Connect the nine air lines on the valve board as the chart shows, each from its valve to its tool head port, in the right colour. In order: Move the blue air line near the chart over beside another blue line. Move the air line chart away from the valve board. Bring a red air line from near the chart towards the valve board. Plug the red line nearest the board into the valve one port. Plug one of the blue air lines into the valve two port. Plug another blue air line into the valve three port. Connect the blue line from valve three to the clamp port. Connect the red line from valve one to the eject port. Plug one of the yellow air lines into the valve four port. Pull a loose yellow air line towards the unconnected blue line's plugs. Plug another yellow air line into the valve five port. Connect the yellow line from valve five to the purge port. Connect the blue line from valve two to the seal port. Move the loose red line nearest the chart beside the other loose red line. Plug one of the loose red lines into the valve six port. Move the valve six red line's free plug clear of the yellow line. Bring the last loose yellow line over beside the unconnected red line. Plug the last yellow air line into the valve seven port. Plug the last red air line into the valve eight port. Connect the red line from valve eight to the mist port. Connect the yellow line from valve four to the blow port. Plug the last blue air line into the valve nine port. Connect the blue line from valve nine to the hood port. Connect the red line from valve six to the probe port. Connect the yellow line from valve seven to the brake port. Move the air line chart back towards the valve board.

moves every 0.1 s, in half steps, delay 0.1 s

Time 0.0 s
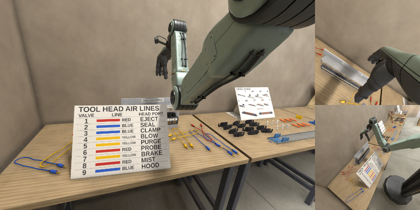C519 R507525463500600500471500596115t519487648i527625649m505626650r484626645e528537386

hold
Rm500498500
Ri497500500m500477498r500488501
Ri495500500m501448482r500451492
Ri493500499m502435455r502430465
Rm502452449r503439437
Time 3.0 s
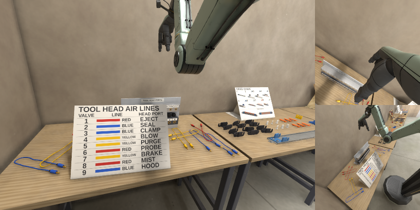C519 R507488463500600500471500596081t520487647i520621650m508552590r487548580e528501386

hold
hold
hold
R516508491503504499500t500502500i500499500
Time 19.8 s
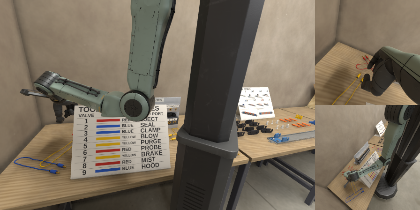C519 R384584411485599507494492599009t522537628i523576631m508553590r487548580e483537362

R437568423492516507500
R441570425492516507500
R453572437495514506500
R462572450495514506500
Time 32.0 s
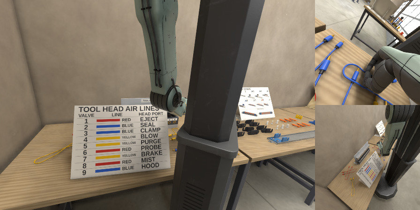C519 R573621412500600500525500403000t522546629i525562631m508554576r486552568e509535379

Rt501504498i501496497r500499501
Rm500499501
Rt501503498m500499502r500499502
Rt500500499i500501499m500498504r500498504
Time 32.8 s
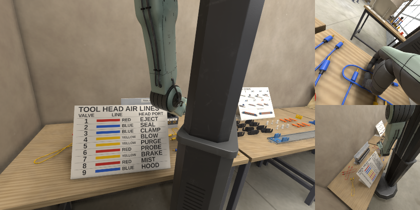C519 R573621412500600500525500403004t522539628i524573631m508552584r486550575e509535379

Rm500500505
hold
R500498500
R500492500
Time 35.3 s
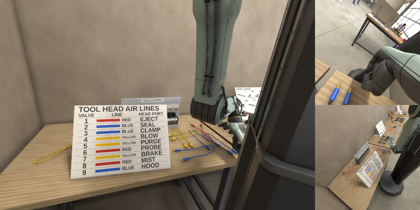C519 R612609393500600500525500403008t522537629i523577631m508552589r487549579e542536358

B444500500
B449500500
B455500500
B462500500
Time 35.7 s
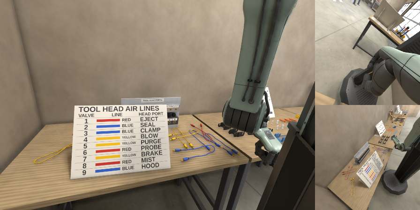C519 R633609382500600500525500403008t522537629i523577631m508552589r487549579e564536347

B469500500
B478500500
B488500500
hold
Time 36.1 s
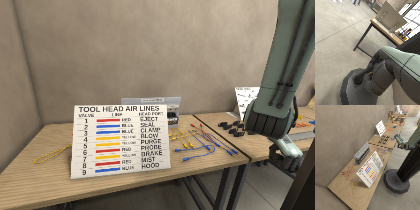C519 R644609377500600500525500403008t522537629i523577631m508552589r487549579e577536341

hold
R478492509502490501500
R458484518504480502500
R437476525508468502500
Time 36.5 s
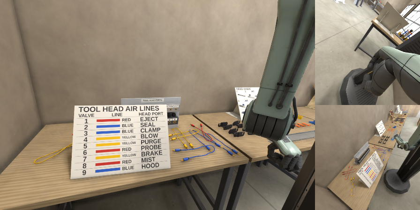C519 R641608378500600501530501405008t522537629i523577631m508552589r487549579e576536339

R415468532510458503500
R399462538512452503500
R396458541513448504500
R396456541513448506500
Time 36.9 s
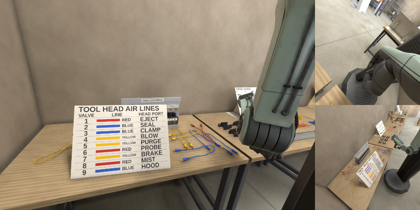C519 R622600386497600508559508420008t522537629i523577631m508552589r487549579e566538328

R396456541513448506500
R397456539513448506500
R397454539512448508500
R395454538512450508500
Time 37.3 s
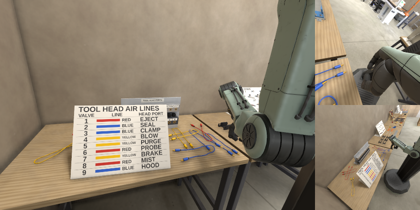C519 R598590395490599514585516450008t522537629i523577631m508552589r487549579e563538315

R393454537512450508500
R394452535512450508500
R395452534512450508500
R393452533510450507500
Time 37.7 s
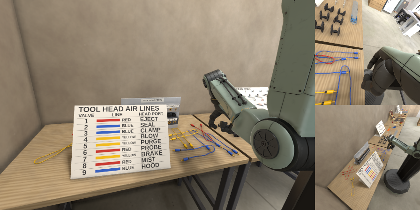C519 R574579403481597516597521487008t522537629i523577631m508552589r487549579e566537311

R391452532511450505500
R390450529511452505500
R390450525509452504500
R389452522509452504500
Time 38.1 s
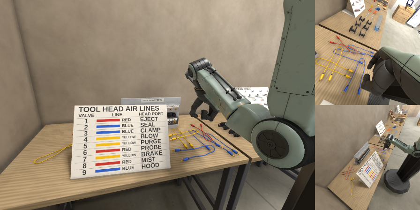C519 R550568409474595515594523524008t522537629i523577631m508552589r487549579e569537314

R388452521510452503500
R387452519508454502500
R386452516506454501500
R385454513507454499500
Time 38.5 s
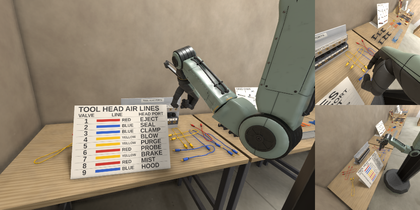C519 R525557413469595510580520557008t522537629i523577631m508552589r487549579e566538323

R384458511505454498500
R382462510504452497500
R380466509503452495500
R378470505499452493500
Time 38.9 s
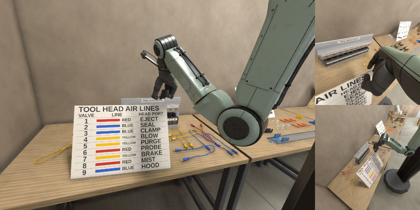C519 R499549415471596503555515582008t522537629i523577631m508552589r487549579e556537333

R375478502496450489500
R377488498494446486500
R384498493493446483500
R407514486491448482500
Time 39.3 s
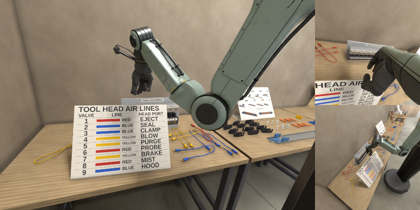C519 R473545414483598490521514597008t522537629i523577631m508552589r487549579e540533344

R433528483489454481500
R460532485491466487500
R483528490494476490500
R495516496497488496500
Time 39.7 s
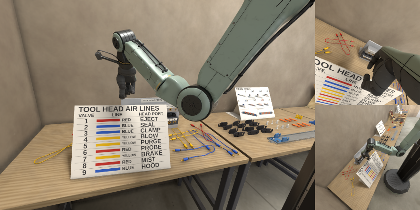C519 R461551410501598480493520598008t522537629i523577631m508552589r487549579e530529349

R498504499
R500500500
hold
R500502500500500500500
R503514495
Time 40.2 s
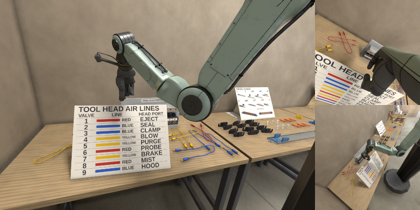C519 R461552409502598479490521597008t522537629i523577631m508552589r487549579e530529348

R505528489
R507534486
R507536486
R507534486
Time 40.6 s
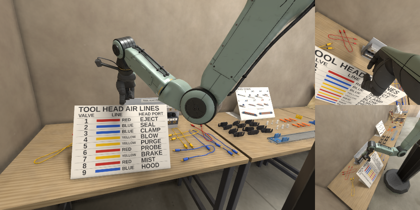C519 R462557407502598479490521597008t522537629i523577631m508552589r487549579e533530346

R506530487
R503516493
Rm500500502
Rm499500503
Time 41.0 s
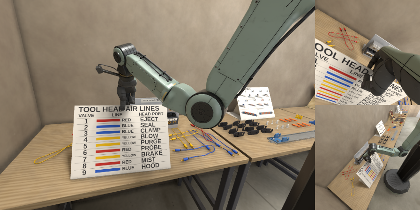C519 R463562405502598480490520597009t522537629i523577631m508552587r487549579e535532344

Rm499500504
Rt500502500i500498500
R502510496t500504500i501494500m500500503
Rt500504500
Ri501494500
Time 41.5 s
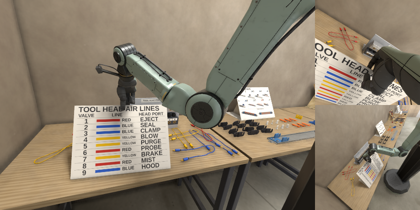C519 R463562405502598480490520597005t522539629i524573631m508552587r487549579e535532344

Ri500494500
Rt500502500i500494500
Rt500503500i501494500
Rt500504500i501495499
